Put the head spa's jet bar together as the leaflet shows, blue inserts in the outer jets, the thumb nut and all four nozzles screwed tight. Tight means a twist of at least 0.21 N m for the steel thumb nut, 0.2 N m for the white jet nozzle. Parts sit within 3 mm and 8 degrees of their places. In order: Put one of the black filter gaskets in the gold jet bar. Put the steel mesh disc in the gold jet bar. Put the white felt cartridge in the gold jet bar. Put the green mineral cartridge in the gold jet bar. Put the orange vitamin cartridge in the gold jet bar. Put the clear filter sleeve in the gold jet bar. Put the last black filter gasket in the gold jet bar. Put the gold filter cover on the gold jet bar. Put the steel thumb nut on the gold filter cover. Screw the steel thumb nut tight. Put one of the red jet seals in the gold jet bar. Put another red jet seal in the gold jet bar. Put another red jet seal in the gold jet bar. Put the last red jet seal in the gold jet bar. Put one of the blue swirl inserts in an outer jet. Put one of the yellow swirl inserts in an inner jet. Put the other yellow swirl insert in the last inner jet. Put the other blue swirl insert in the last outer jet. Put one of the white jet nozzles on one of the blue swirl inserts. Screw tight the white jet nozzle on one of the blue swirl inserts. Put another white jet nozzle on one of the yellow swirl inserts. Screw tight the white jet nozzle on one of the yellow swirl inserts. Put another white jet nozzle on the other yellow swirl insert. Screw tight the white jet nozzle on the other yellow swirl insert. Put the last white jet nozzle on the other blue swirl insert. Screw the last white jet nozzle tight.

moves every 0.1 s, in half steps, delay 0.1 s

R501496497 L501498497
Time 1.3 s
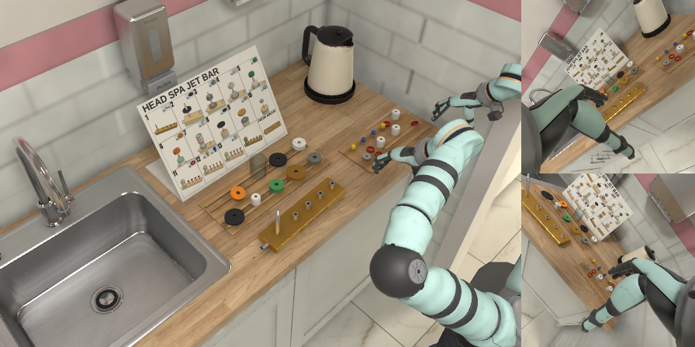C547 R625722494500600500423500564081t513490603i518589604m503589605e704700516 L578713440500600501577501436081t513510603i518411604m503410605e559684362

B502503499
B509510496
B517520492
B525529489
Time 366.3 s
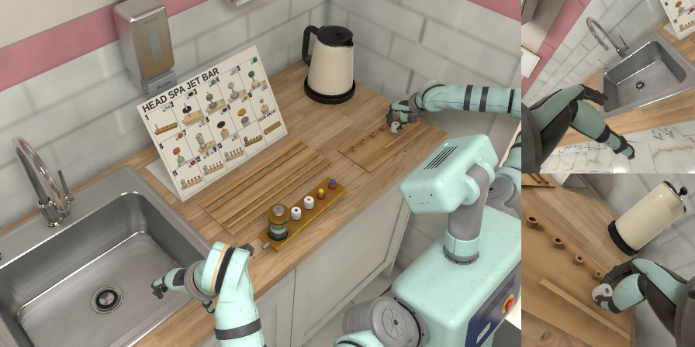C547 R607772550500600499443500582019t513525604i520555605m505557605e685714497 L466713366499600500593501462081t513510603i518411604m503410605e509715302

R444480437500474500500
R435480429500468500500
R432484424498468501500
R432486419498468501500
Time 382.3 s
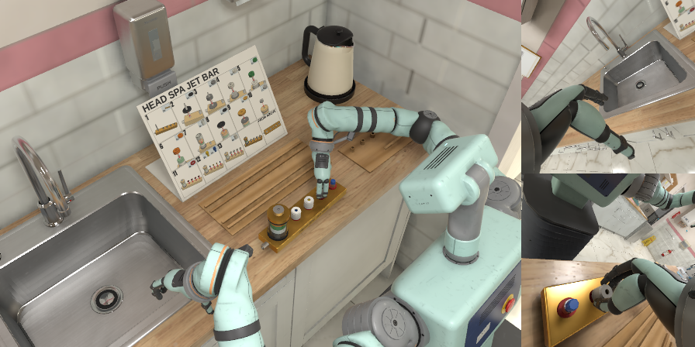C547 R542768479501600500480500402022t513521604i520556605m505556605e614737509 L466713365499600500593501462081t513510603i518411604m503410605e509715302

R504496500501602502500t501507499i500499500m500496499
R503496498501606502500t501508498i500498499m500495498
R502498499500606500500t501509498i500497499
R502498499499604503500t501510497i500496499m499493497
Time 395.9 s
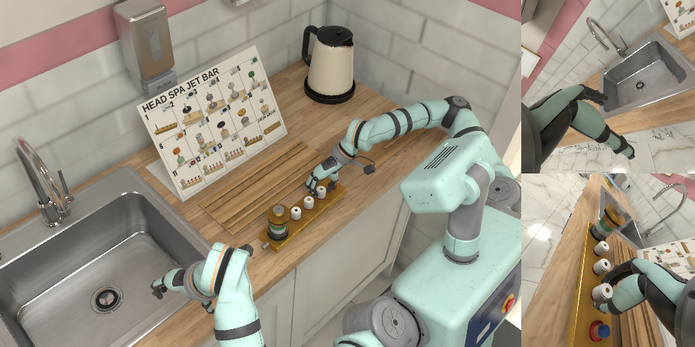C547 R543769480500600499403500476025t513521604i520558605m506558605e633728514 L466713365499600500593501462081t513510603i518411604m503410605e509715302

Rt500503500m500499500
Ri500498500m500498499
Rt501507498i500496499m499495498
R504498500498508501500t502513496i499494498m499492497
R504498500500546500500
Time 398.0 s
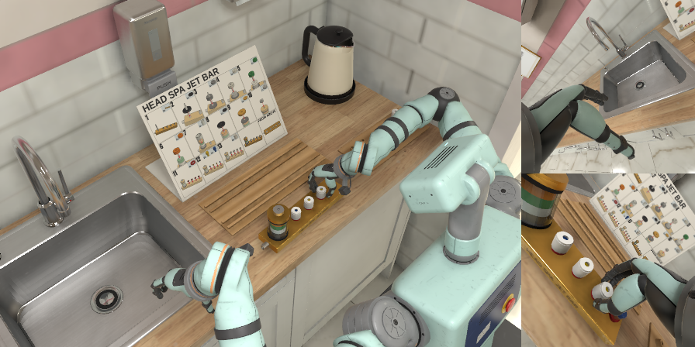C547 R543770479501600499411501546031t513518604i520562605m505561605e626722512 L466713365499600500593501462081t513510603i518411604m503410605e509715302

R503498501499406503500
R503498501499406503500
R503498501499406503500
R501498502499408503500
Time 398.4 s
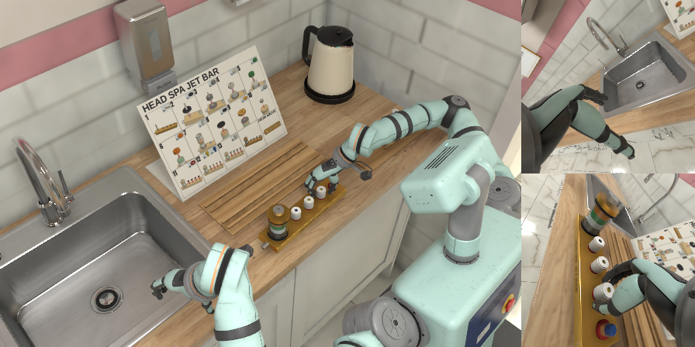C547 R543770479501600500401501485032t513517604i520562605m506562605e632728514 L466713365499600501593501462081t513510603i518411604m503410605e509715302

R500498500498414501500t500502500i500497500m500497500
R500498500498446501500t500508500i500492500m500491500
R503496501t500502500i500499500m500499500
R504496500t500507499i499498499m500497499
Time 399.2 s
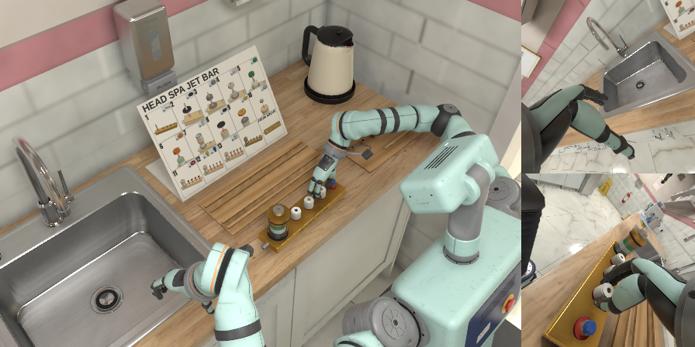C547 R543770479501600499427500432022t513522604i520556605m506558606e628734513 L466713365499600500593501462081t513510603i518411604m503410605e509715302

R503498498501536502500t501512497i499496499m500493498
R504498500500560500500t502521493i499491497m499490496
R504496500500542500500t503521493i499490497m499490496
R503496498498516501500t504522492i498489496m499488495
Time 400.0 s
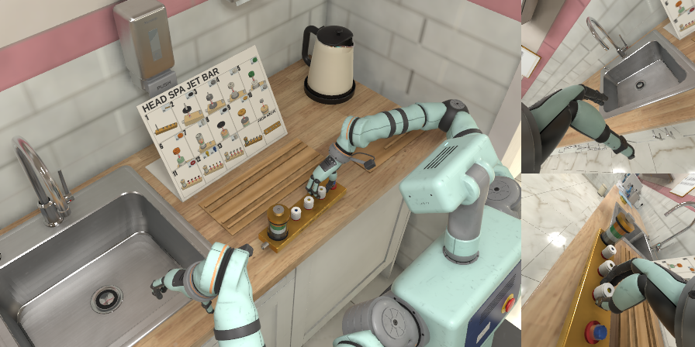C547 R543770479500600499409500458018t511524604i520554605m505556605e632731514 L466713365499600500593501462081t513510603i518411604m503410605e509715302

R503496501501560502500i498490497
R502496499501544502500t504514496i498493498m500492497
hold
R503496501498504501500t506516495i498492498m499491497
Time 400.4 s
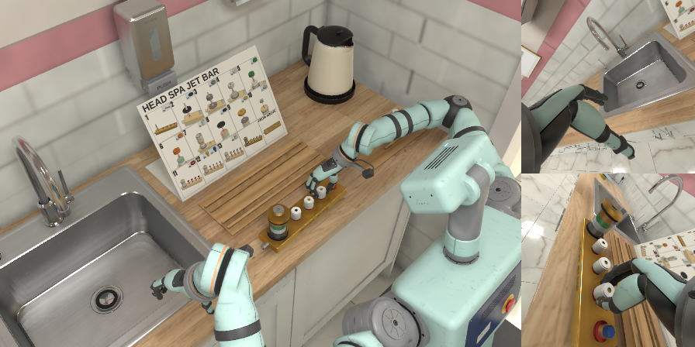C547 R543770479500600500401500487019t510524604i520555605m506556605e633727514 L466713365499600501593501462081t513510603i518411604m503410605e509715302

Rt507519493i498491497m499490496
R503496501500500500500t507521492i498489496m499489495
hold
hold
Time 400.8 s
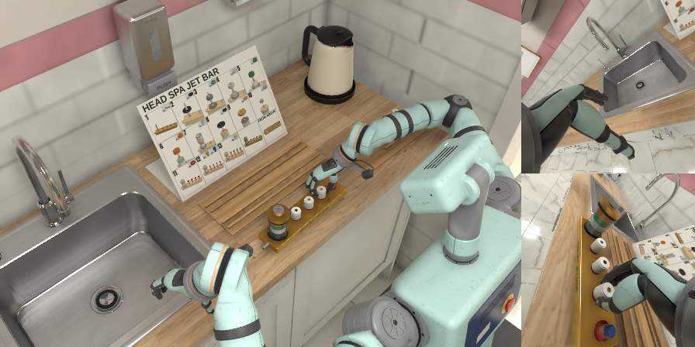C547 R542770479500600499401500488018t511524604i520555605m505556605e633727514 L466713365499600500593501462081t513510603i518411604m503410605e509715302

R502496499500518500500m500490496
R502496499500536500500
R503496501500542500500
R503496501500538500500
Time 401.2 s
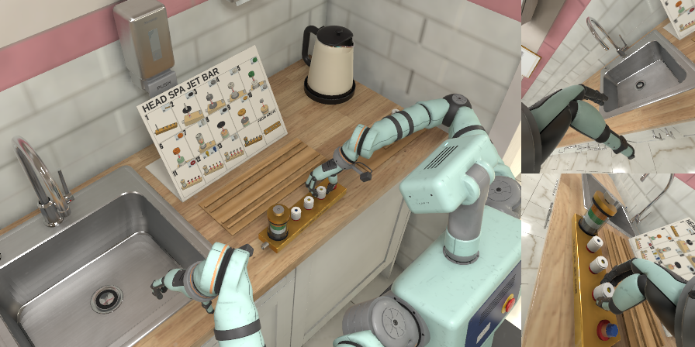C547 R542770479500600499400500501018t510524604i520554605m505555605e632725513 L466713365499600500593501462081t513510603i518411604m503410605e509715302

R503496501500524500500t509521492i498490497
hold
hold
R503496501500518500500
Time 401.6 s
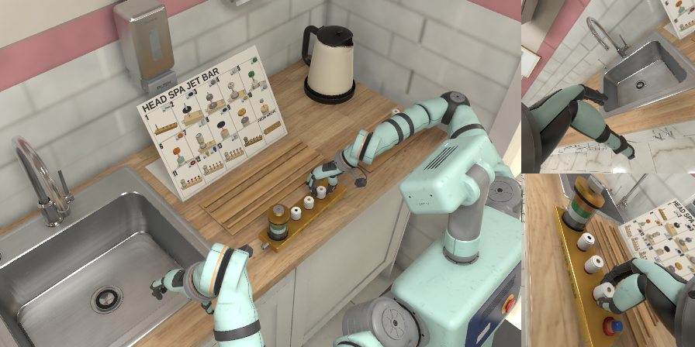C547 R542770479500600499402500519018t509524603i520554605m505555605e630723513 L466713365499600500593501462081t513510603i518411604m503410605e509715302

R501496502502536499500t511521492
R500496500502542499500
R502496499500540500500
R502496499501524502500
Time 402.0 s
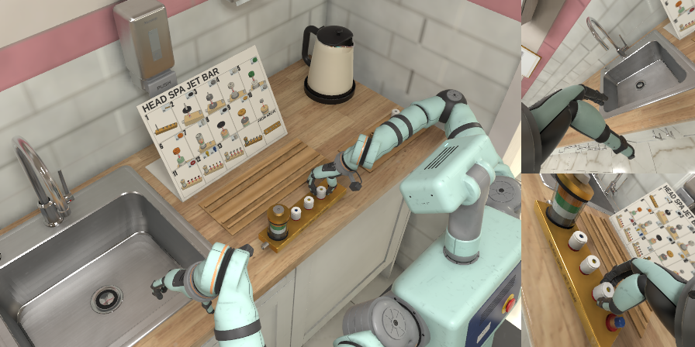C547 R542770479500600499409500542018t508524603i520554605m505555605e625719512 L466713365499600500593501462081t513510603i518411604m503410605e509715302

Rt513522492
R503496501500504500500
Rt514523492
hold
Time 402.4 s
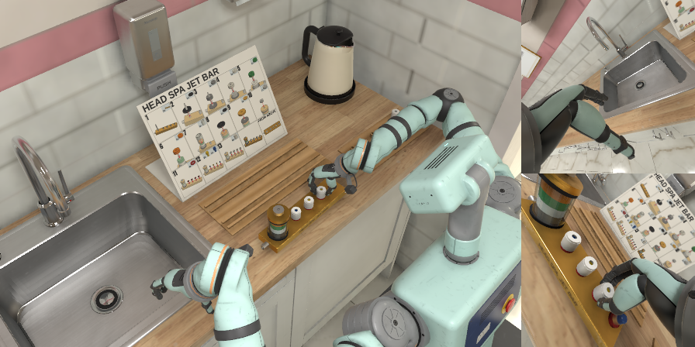C547 R542770479499600499412500548018t508524603i520554605m505555605e625719511 L466713365499600500593501462081t513510603i518411604m503410605e509715302

Rt515523492i498490497
R503496501500512500500
R501496502500522500500t508521492m499489496
R501496502500516500500
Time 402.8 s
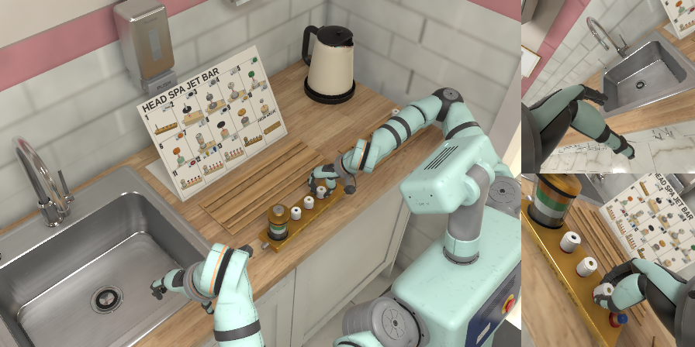C547 R542770479499600499415500553017t515525604i520553605m505556605e623718511 L466713365499600501593501462081t513510603i518411604m503410605e509715302

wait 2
Rt505516495i498494498m500491497
Rt502506498i499498499m500497499
Rt500499500i500501500m500501500
Rt501499500i500501500
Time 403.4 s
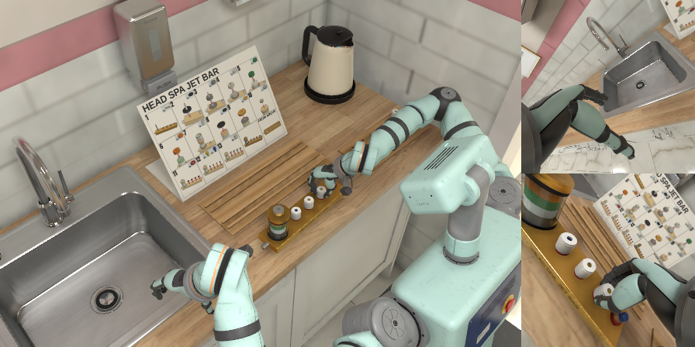C547 R542770479499600499418500557019t514523604i520553605m505556605e622717510 L466713365499600500593501462081t513510603i518411604m503410605e509715302

R504496503500502500500t501499500i500502500m500502500
Rt501499500i500502500m500503500
Rt500495500i500506500m500506500
Rt499492500i500509500m500506500
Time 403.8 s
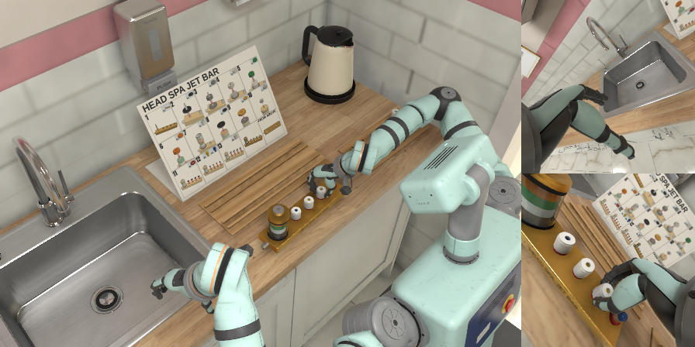C547 R542770479500600499418500557024t515521604i521556605m505559605e622717510 L466713365499600500593501462081t513510603i518411604m503410605e509715302

Rt498494500m500504500
Ri500504501
R504494500t499500500
R503476501
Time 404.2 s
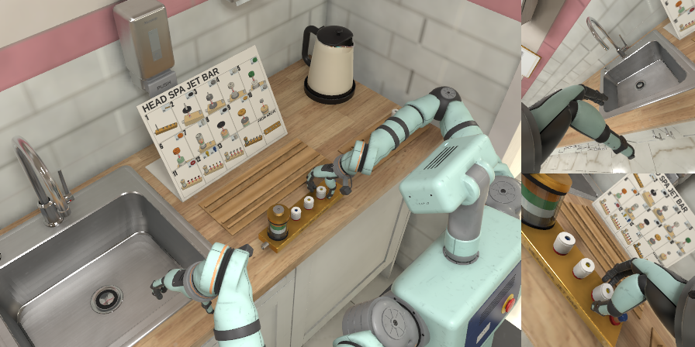C547 R542770480500600499418500558037t513514604i521564606m505564605e622717510 L466713365499600500593501462081t513510603i518411604m503410605e509715302

R504456503
R512452509500502500500
R523456524500504500500t500499500i499501500m500501500
R539466549500510500500
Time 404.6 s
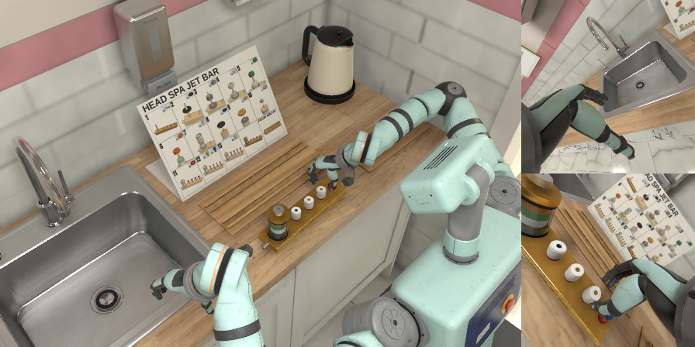C547 R543762481500600499419500558036t513515604i521564606m505564605e624713510 L466713365499600501593501462081t513510603i518411604m503410605e509715302

R554476568500514500500t500498500i500502500m500502500
R560480574500516500500
R562482573500516500500t500498500i500502500m500502500
R563486575502516499500
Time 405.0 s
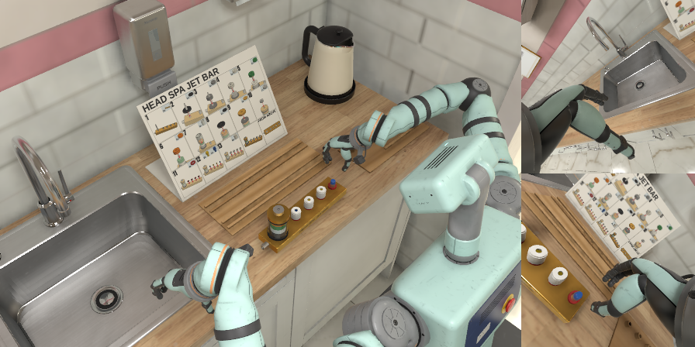C547 R555756496499600499425500567040t513513604i520566606m505566605e639711511 L466713365499600500593501462081t513510603i518411604m503410605e509715302

R563488579502516499500
R563492579500516500500
R565496578500516500500
R565498578502516499500
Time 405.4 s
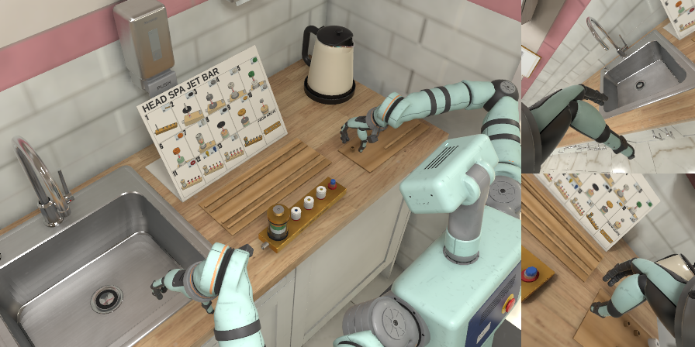C547 R568755513499600499434500575042t513512604i520567606m505567605e657711509 L466713365499600501593501462081t513510603i518411604m503410605e509715302

R564500581502516499500
R561502580500516500500
R560504581500516500500
R560508579502516499500
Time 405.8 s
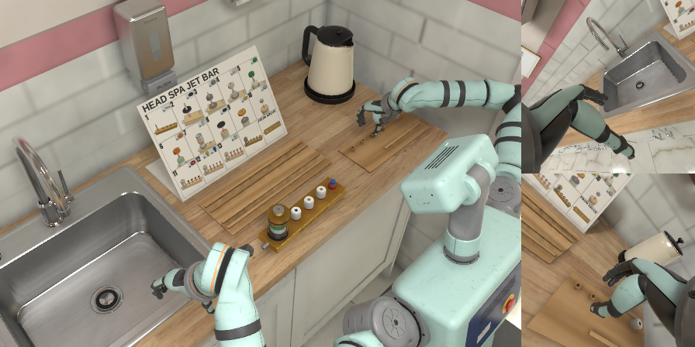C547 R582756532499600499444500583042t513512604i520567606m505567605e669712506 L466713365499600501593501462081t513510603i518411604m503410605e509715302

R561510576502514499500
R564510577500516500500
R564512577500516500500
R561518576502516499500
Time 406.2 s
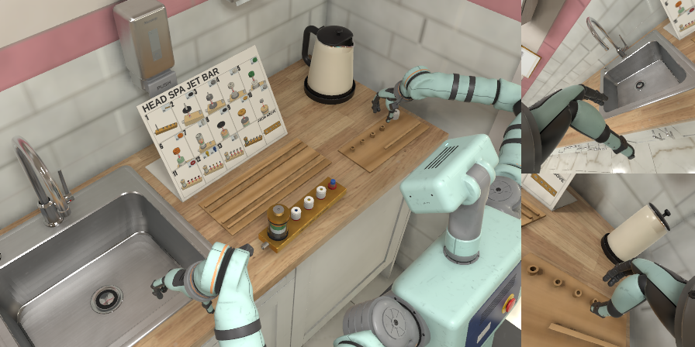C547 R596758549499600499454501589042t513512604i520567606m505567605e676713502 L466713365499600500593501462081t513510603i518411604m503410605e509715302

R558524575502516499500
R553526569502514499500
R544524558503512501500
R528520537503508501500
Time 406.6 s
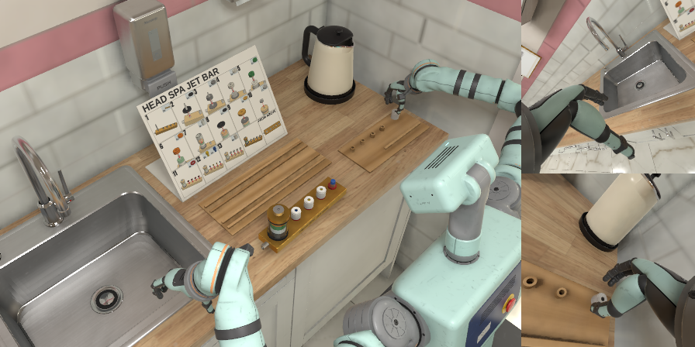C547 R608764566499600499464501593042t513512604i520567606m505567605e678715502 L466713365499600500593501462081t513510603i518411604m503410605e509715302

R514516517
R506508506
hold
R501498497
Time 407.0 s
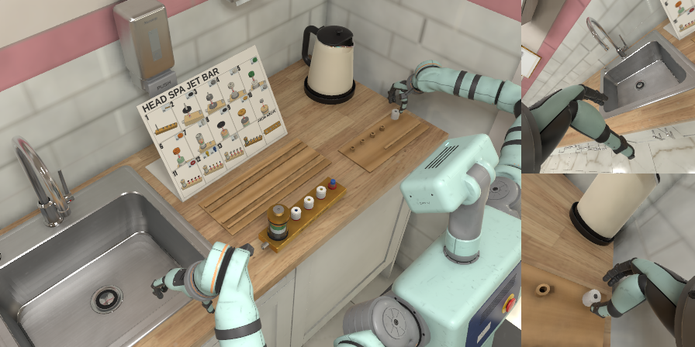C547 R611768570499600500466500594042t513512604i520567606m505567605e678716502 L466713365499600500593501462081t513510603i518411604m503410605e509715302

hold
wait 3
R500496496
hold
hold
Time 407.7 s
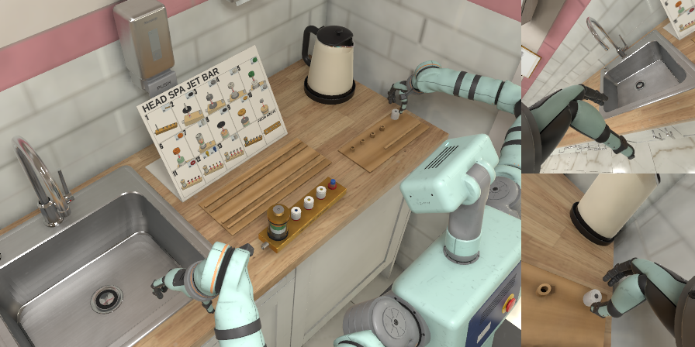C547 R611768569499600500466500594042t513512604i520567606m505567605e678716502 L466713365499600500593501462081t513510603i518411604m503410605e509715302

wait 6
R502512499
R502528499
R502532499
R503528498t500503500i500497500m500497500
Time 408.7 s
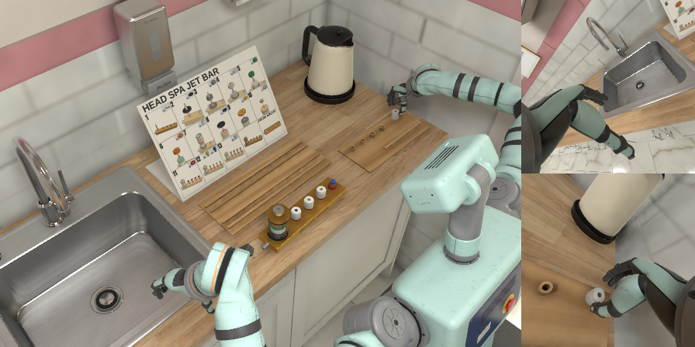C547 R611772569499600500466500594042t513512604i520567606m505567605e678717503 L466713365499600500593501462081t513510603i518411604m503410605e509715302

R501514497t500509500i500491500m500492500
Rt500512500i500487500m500488500
R500496500t500502500i500498500m500499500
Rt500507499i500497499m500497499
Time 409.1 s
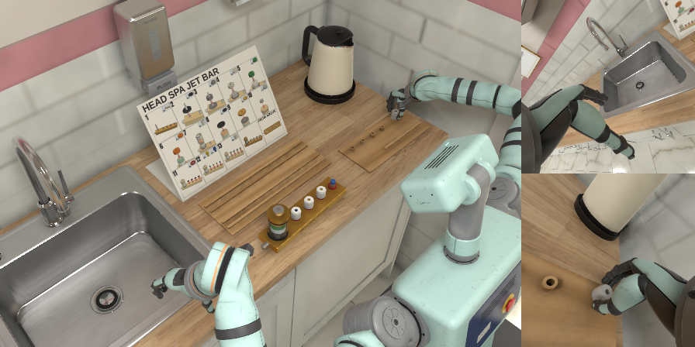C547 R611775569499600500466500594028t513519605i520559606m505560605e678718503 L466713366499600500593501462081t513510603i518411604m503410605e509715302

Rt500499500i500497500m500495500
R502496499t500504499i500495499m500496499
Rt500508498i499494499m500496499
Rt501514496i499493498m500496498
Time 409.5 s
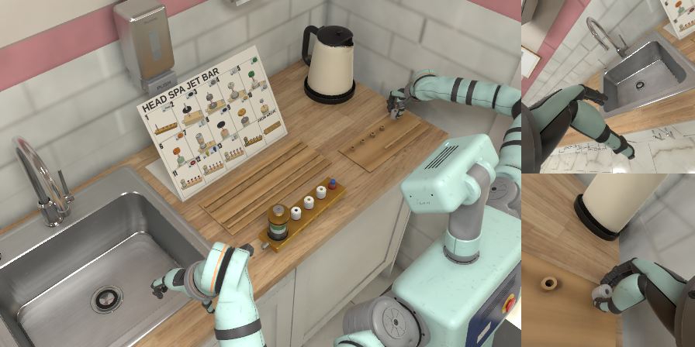C547 R610775570499600500466500594023t513521604i520555606m505556605e678718503 L466713365499600500593501462081t513510603i518411604m503410605e509715302

R502494499t501510498i499496499m500497499
R501480497i500495499
R494466490t501510498i500494499m500495499
R479466466500490500500m500494498
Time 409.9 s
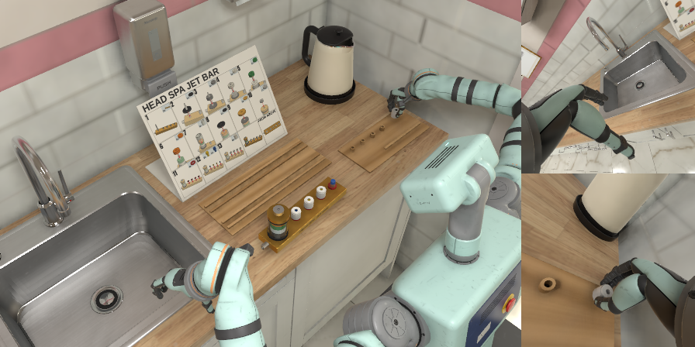C547 R610774570499600500466500594020t513523604i520554605m505557605e678718503 L466713366499600500593501462081t513510603i518411604m503410605e509715302

R463474443500480500500t501511497
R450480427500472500500i499494498m499493498
R443484420500468500500t502513497i498493498
R440484414498468501500t502515496i498492498m499492498e492492502
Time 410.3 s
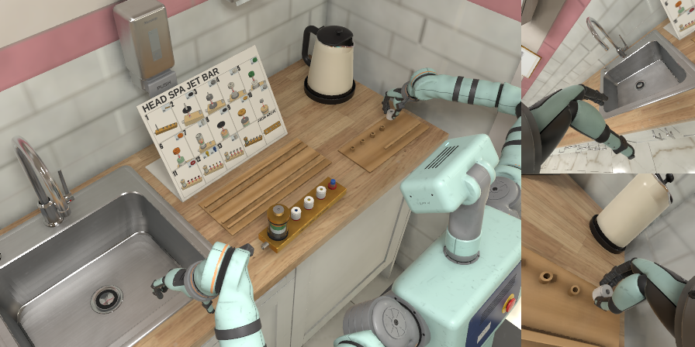C547 R601768556499600501451499587019t513523604i521553605m505556605e679716502 L466713365499600500593501462081t513510603i518411604m503410605e509715302

R437482412497468499500t502516495m500492497e483490507
R435480413497468499500
R436480415498468501500t502514496m500493497
R439484415498468501500t502512497i499493498m500494498
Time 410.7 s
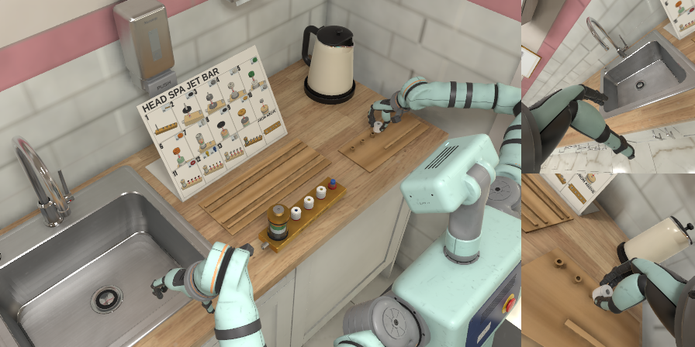C547 R589765540500600500434500575018t513524604i520553606m505556605e676714503 L466713365499600500593501462081t513510603i518411604m503410605e509715302

R439486415498466501500t502511497i499494498
R439486413498466501500
R438484411498468501500t501511497
R437486412500468500500m500495498
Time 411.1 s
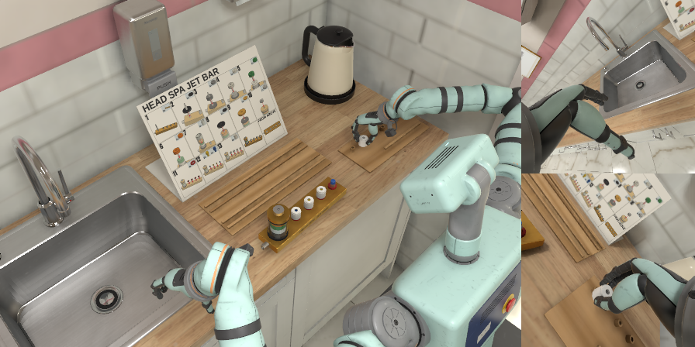C547 R575762521500600500417500556019t513523604i520553606m505556605e669715507 L466713365499600500593501462081t513510603i518411604m503410605e509715302

R436486410500468500500
R439486413498470501500e432494513
R446484420498470501500e437494510
R459490436498472501500
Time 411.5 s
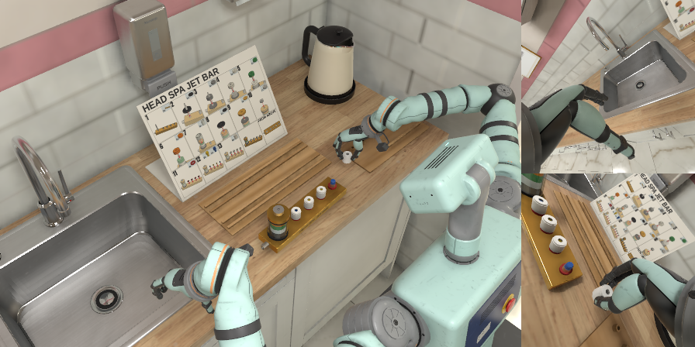C547 R560759502500600500406501535019t513523604i520553606m505556605e655715511 L466713365499600500593501462081t513510603i518411604m503410605e509715302

R471496452499476503500
R480500468499486503500
R487504477t501508498i499496499m500496499
R495510487
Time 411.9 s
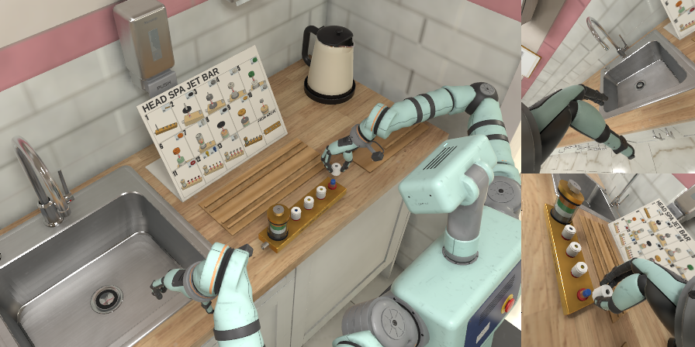C547 R552759490500600499402500518019t513523604i520553606m505556605e645715512 L466713365499600500593501462081t513510603i518411604m503410605e509715302

R501516493m500496498
R501510497
R502502499
hold
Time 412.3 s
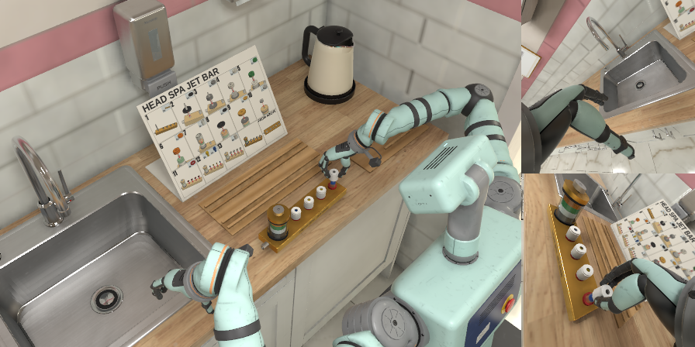C547 R551762488500600499402500518019t513523604i520553606m505556605e643717513 L466713365499600500593501462081t513510603i518411604m503410605e509715302

Rt501510498m500495499
Ri500495498
hold
R503498501m500495498
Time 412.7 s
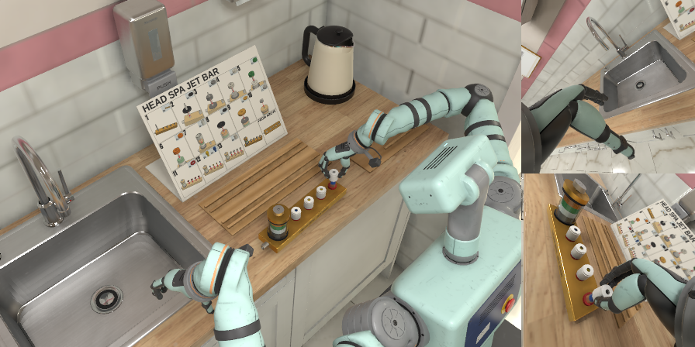C547 R551762488500600499402500518019t513523604i520553605m505556605e643717513 L466713365499600500593501462081t513510603i518411604m503410605e509715302

R504498503
hold
R504496500
hold
hold
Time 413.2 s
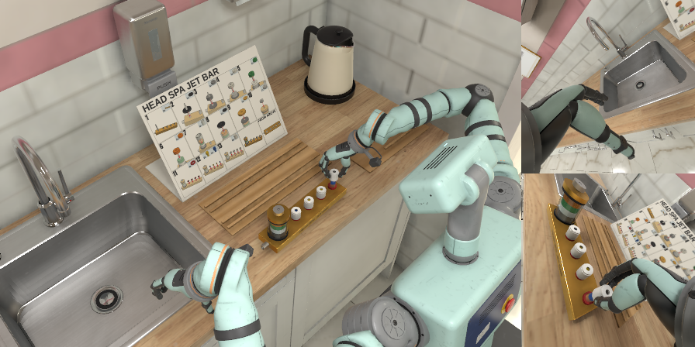C547 R551762489500600499402500518019t513523605i521553605m506556605e644717513 L466713365499600500593501462081t513510603i518411604m503410605e509715302

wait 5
R501506497504500503500t502510497i499496499
R500514496506500506500
R504514495506500510500
R509514495503500514500
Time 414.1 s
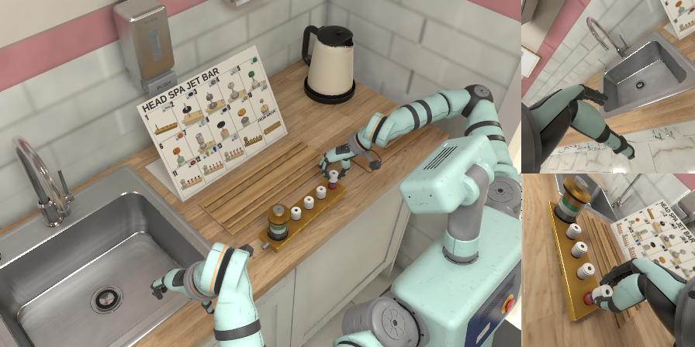C547 R551764488497600502402496518019t513523604i520553605m506556605e644719513 L466713365499600500593501462081t513510603i518411604m503410605e509715302

R509512495501500511500t502511497i499495499m499494498
R505508497
R500504500t501511497
R496502500
